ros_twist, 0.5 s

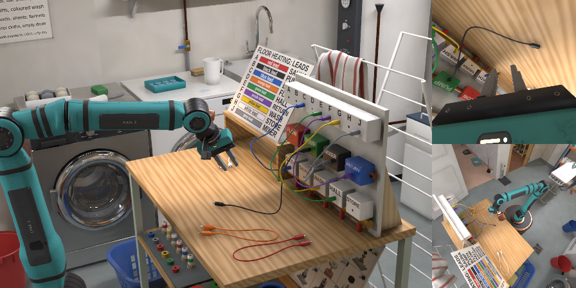R 597 -193 174, 52 0 -85, -70 58 -42, 29. Camera -379 -1627 932, 50 78 -37, 83 -56 -4

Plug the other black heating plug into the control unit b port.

twist: {linear: {x: -0.012, y: 0.057, z: -0.101}, angular: {x: 0.03, y: 0.41, z: 1.11}}
gripper: {position: 0.029}
